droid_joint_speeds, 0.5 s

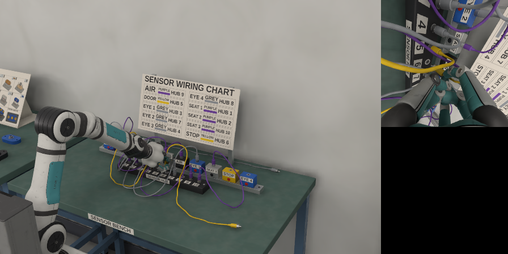R joints 1 14 114 -30 0 66, 723 -13 92, 79 -1 -61, 48 -60 63, 24, tips 0 23 110, 6 1 142, -16 -18 82, -7 11 145, -24 -8 147. Torso joints 514. Base. Camera -739 -1058 1034, 78 48 -40, 52 -85 -3

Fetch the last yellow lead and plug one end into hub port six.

[0.05, 0.01, 0.12, 0.09, -0.31, -0.23, 0.87, 0.000, 0.000, 0.000, 0.000, 0.000, 0.000, 0.000, 0.000, 0.000, 0.000, 0.000, 0.000, 0.000, 0.000, 0.000, 0.000, 0.000, 0.000, 0.000]
